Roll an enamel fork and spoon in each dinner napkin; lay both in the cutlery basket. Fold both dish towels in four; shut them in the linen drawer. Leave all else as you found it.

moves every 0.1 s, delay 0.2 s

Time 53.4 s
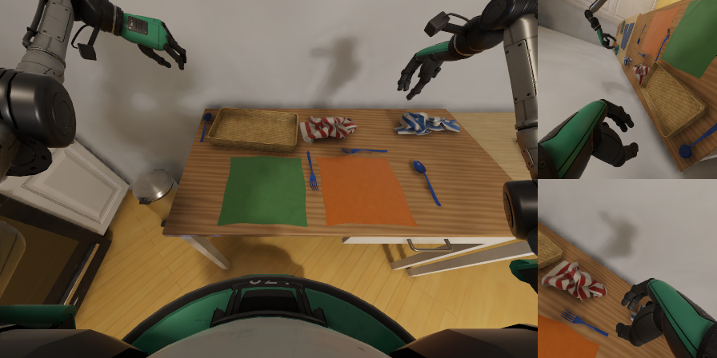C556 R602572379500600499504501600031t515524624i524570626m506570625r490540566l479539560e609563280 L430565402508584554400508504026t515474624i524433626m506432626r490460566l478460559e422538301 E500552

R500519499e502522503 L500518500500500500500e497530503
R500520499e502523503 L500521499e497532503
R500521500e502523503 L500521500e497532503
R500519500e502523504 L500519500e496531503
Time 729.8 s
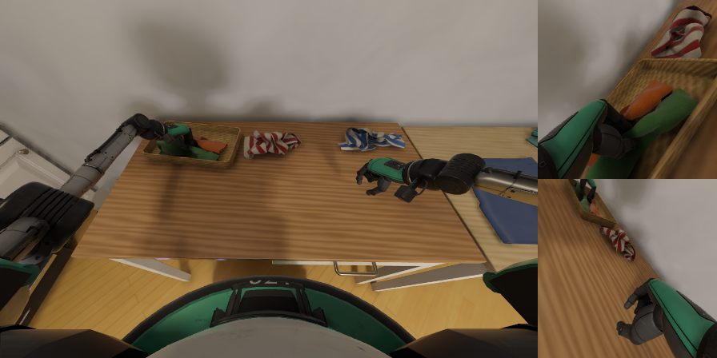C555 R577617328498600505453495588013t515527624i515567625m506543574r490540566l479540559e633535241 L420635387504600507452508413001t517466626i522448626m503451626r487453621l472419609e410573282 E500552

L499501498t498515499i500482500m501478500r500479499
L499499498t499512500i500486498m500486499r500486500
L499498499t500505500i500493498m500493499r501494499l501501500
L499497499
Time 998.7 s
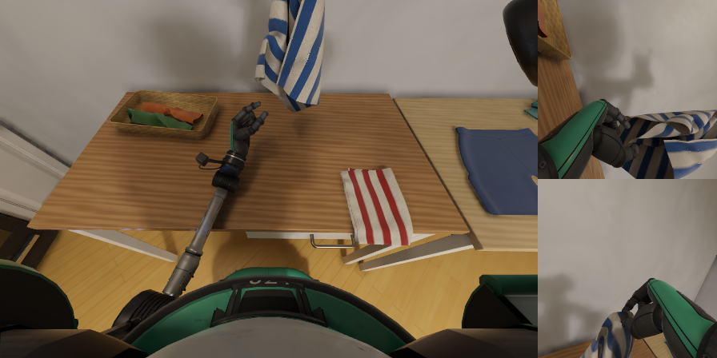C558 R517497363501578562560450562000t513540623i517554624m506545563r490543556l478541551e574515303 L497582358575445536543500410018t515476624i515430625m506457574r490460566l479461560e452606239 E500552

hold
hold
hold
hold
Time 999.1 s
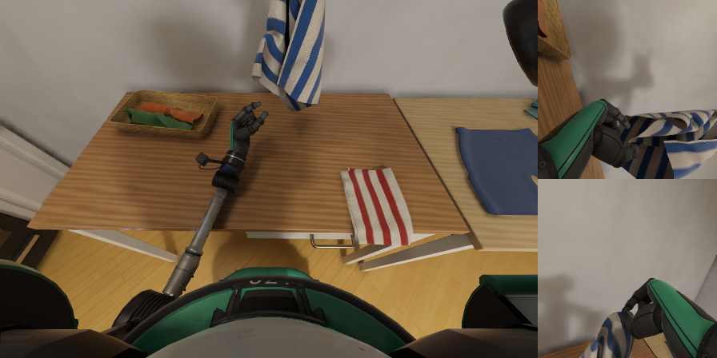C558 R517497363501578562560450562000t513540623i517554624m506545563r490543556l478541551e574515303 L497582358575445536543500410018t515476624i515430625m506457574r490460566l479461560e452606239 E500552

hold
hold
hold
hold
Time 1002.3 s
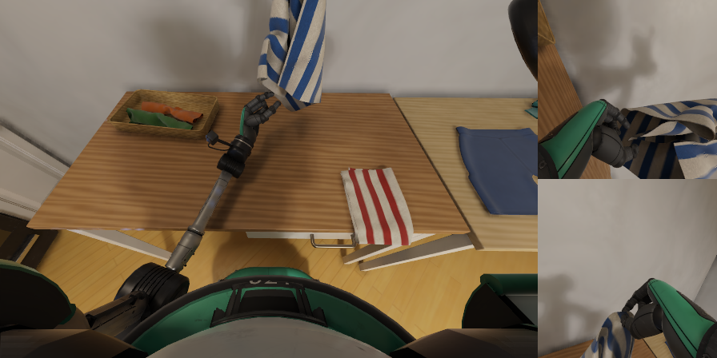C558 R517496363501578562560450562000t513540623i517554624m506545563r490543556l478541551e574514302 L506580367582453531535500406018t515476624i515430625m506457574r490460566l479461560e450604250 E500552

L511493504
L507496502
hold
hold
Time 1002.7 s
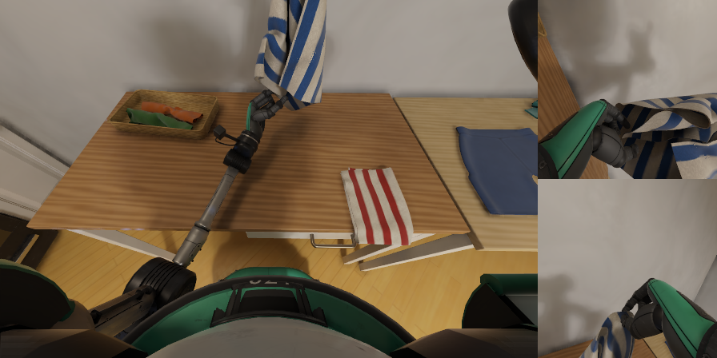C558 R517496363501578562561450562000t513540623i517554624m506545563r490543556l478541551e574514302 L511577369582453531535500406018t515476624i515430625m506457574r490460566l479461560e454603252 E500552

hold
hold
hold
hold
hold
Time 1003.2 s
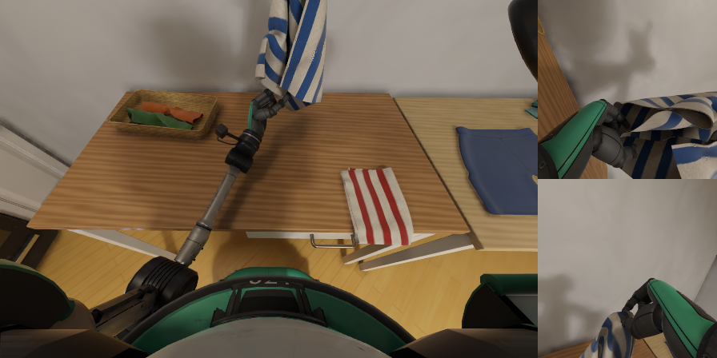C558 R517496363501578562560450562000t513540623i517554624m506545563r490543556l478541551e574514303 L512577369582453531535500406018t515476624i515430625m506457574r490460566l479461560e454603253 E500552

hold
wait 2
Lt500497500i500502500
Lt500494500i500505500
Li500505500
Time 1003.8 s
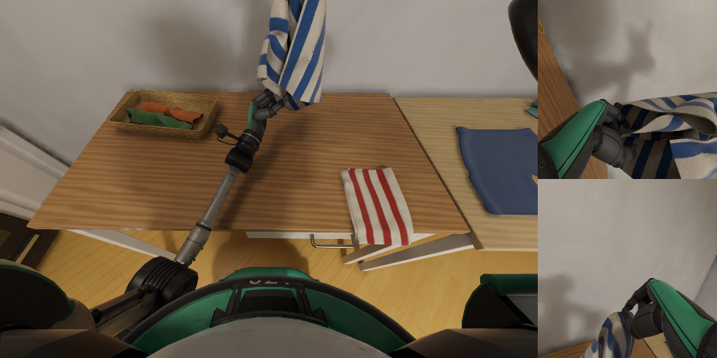C558 R517496363501578562560450562000t513540623i517554624m506545563r490543556l478541551e574514302 L511577369582453531535500406018t515476624i515430625m506457574r490460566l479461560e454603253 E500552

Lt500495500i500506500
Lt500496500i500506500
Lt500496500i500506500
Lt500496500i501506500
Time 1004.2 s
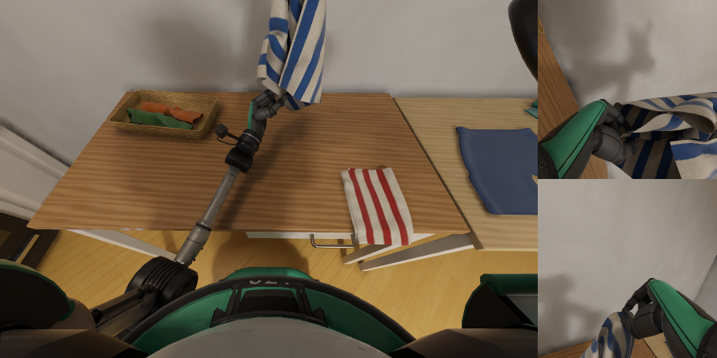C558 R517496363501578562560450562000t513540623i517554624m506545563r490543556l478541551e574514302 L511577369582453531535500406008t515470624i515436626m506457574r490460566l479461560e454603253 E500552

Lt500495500i501506500
Lt500495500i501506500
Lt500495500i500506500
Lt500495500i501506499
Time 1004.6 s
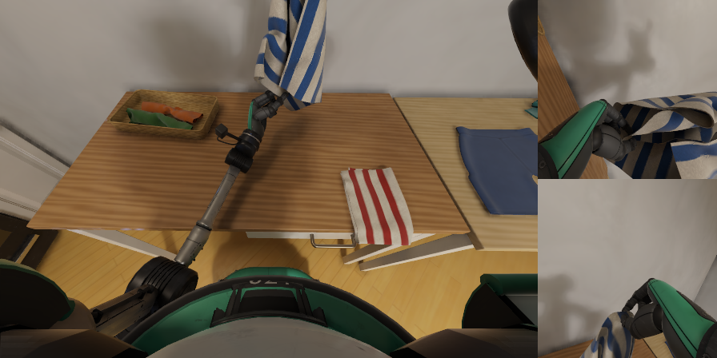C558 R517496363501578562560450562000t513540623i517554624m506545563r490543556l478541551e574514302 L511577369582453531535500406000t515465625i516443626m506457575r490460566l479461560e454603253 E500552

Lt500495500i501506499
Lt500494500i501507498
Lt500492499i501506498
Lt500493499
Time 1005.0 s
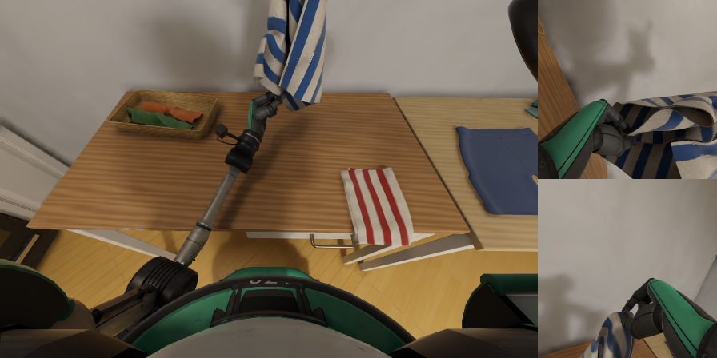C558 R517496363501578562560450562000t513540623i517554624m506545563r490543556l478541551e574514302 L511577369582453531535500406000t515461625i517447626m506457575r490460566l479461560e454603253 E500552

Lt501491497i501508498m500500499l500500499
Lt501485494i502515495m500500497r500500497l500500497
Lt502480491i503521491l501500497
Lm500500497r500500497
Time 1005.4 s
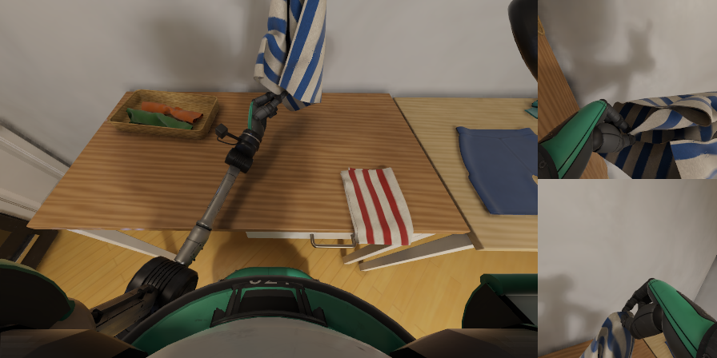C558 R517496363501578562560450562000t513540623i517554624m506545563r490543556l478541551e574514302 L511577369582453531535500406000t515460626i516447626m506456574r490460566l479461559e454603253 E500552

Lt502478492i503518492m500500497r500500497l501499498
Lm500500497l501500498
Lm500500497r500500497l500500498
Lm500500497r500500497l500500498
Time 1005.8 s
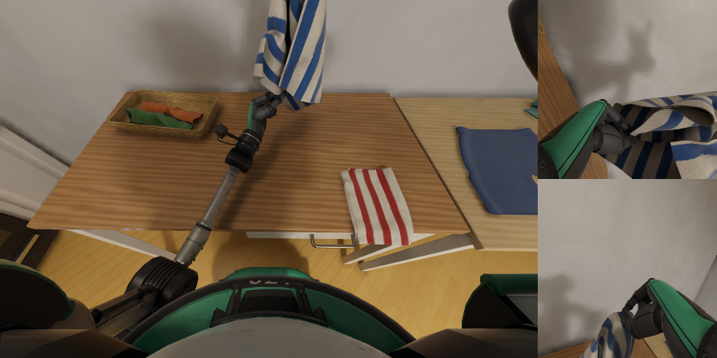C558 R517496363501578562560450562000t513540623i517554624m506545563r490543556l478541551e574514302 L511577369582453531535500406000t516459625i518450625m506456570r490460562l479460556e454603253 E500552

Lm500500497l500500498
Lm500500497r500499497l500499498
Lm500500497l500499498
hold
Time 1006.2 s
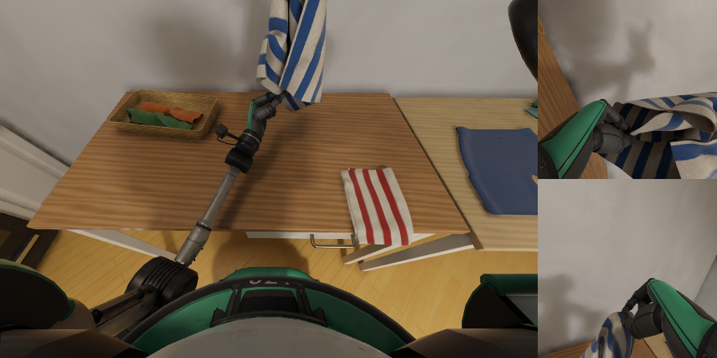C558 R517496363501578562560450562000t513540623i517554624m506545563r490543556l478541551e574514302 L511577369582453531535500406000t515459625i518449626m506456566r490460559l479460553e454603253 E500552

Lm500499498r499499499l500499499
hold
Lm500499499r500499499l500499499
Lr500498499
hold
R503501500499498500500 L497497498503498503500
R508505502499496501500 L493493495508496507500
R512508503499494502500 L490490493512494511500
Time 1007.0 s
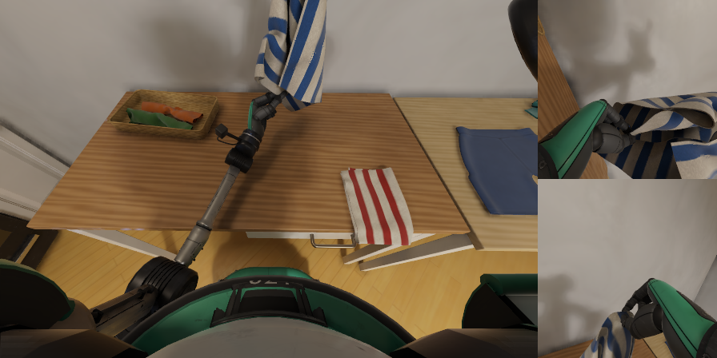C558 R517496363501578562560450562000t513540623i517554624m506545563r490543556l478541551e574514302 L511577369582453531535500406000t515459625i518449626m506455563r490457556l478458551e454603253 E500552

R512509503500492502500 L490489492513493512500
R511510503499492502500 L489488492513493512500
R511510503499492502500 L489488491513493512500
R512510503499493502500 L488489492513493513500
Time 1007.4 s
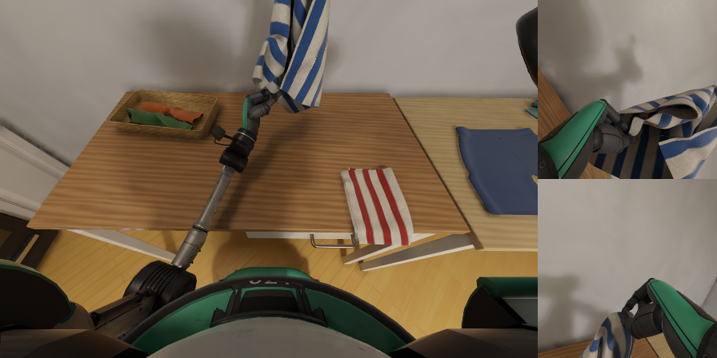C558 R521499364495579561556452567000t513540623i517554624m506545563r490543556l478541551e580518302 L508574367586460532541518411000t515459625i518449626m506455563r490457556l478458551e454604250 E500552

R512510503499493502500 L489488492513493513500
R512510504499493502500 L489487492513493512500
R513510504499492502500e521511491 L488488492513493512500
R513510504499492502500e521511490 L489488491513493512500
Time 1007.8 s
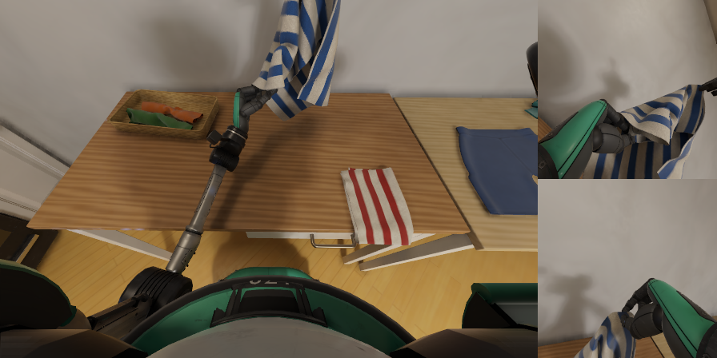C558 R525504366487580559550454573000t513540623i517554624m506545563r490543556l478541551e588524300 L504570363589470534544541420000t514458625i518449626m506455563r490457556l478458551e452604248 E500552

R513509504499492502500e519511490 L489488491513494512500
R512510504499493502500e517510490 L490488491513494512500
R512511503499493502500e518512489 L490489492513493512500
R510511502499492502500 L492488493513494512500
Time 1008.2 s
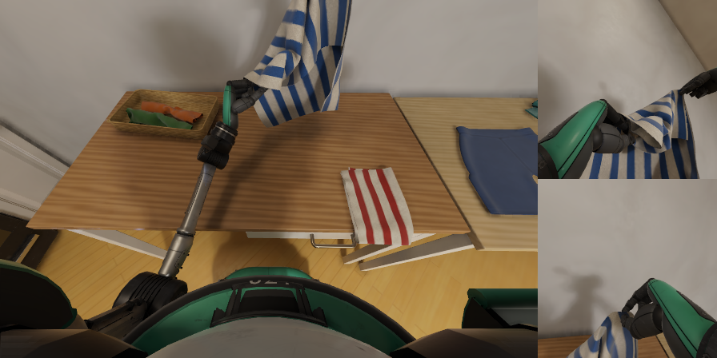C558 R530508367478580556543457579000t513540623i517554624m506545563r490543556l478541551e596529296 L499565360590480539542562434000t514458625i518449626m506455563r490457556l478458551e449605246 E500552

R510511502499493501500 L494488494513496513500
R508510501499493501500 L495486495513497513500
R506511500499493502500 L495487495513498513500e483496508
R506512500498493502500 L495486494513498513500
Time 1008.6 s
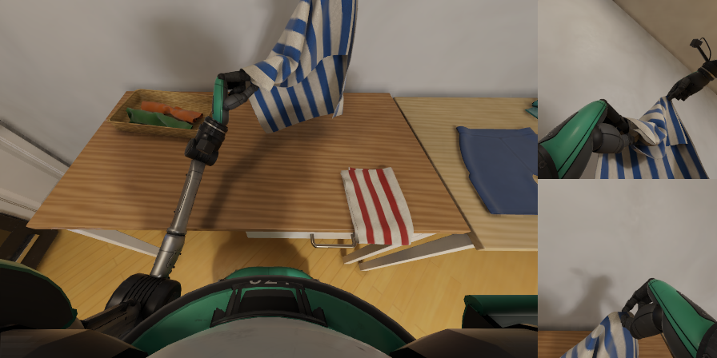C558 R534512369471580552535459584000t513540623i517554624m506545563r490543556l478541551e603533292 L496560357590489543534580450000t513458625i518449626m506455563r490457556l478458551e446605246 E500552

R506511500498493501500 L496487494513498513500
R506511500498492501500 L496487494513498513500
R507511500498492502500 L495487495513498513500
R507512501498493502500 L495487495512498513500
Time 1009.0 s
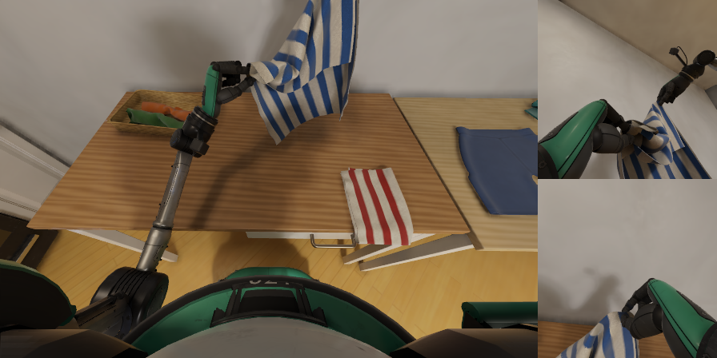C558 R537517369464581547528461588000t513540623i517554624m506545563r490543556l478541551e608537288 L494556355589498545519592467000t513458625i518449626m506455563r490457556l478458551e440603249 E500552

R506512501499493501500 L495486494512498513500
R506512500499493501500 L496485493513497513500
R506512500498493502500 L496487494513497513500
R506513500498493502500 L497487494513498514500
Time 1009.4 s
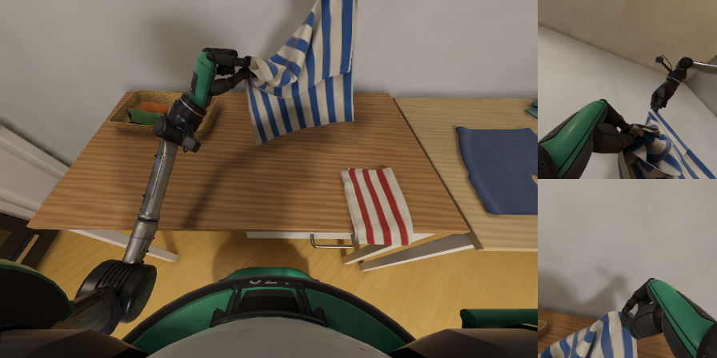C558 R539523369458581541519464591000t513540623i517554624m506545563r490543556l478541551e612540284 L492551353587506548501599484000t513458625i518449626m506455563r490457556l478458551e433601252 E500552

R506512500498493501500 L496487494512498514500
R507512500499493501500 L496486494512498513500
R506512500499493502500 L496486494512497513500
R506512500498493502500 L496486493513497513500
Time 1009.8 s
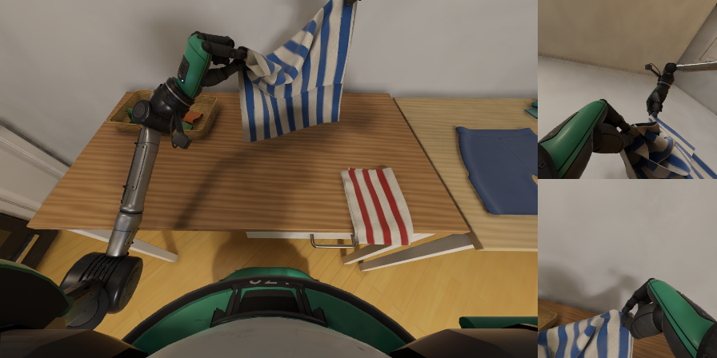C558 R541528369453581534510467594000t513540623i517554624m506545563r490543556l478541551e615543280 L490546351583514553482598502000t512457625i518449626m506455563r490457556l478458551e427599255 E500552

R506510501498493501500 L496487493513498513500
R505508501499494501500 L497490494510499510500
R503504500 L499495498505499506500
L500498499
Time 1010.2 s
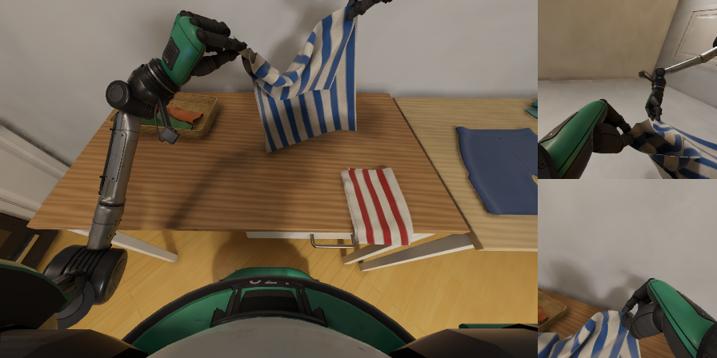C558 R543533369448581527501469595000t513540623i517554624m506545563r490543556l478541551e617545277 L489540348578519559464592518000t512457625i518449626m506455563r490457556l478458551e421595258 E500552

hold
hold
hold
hold
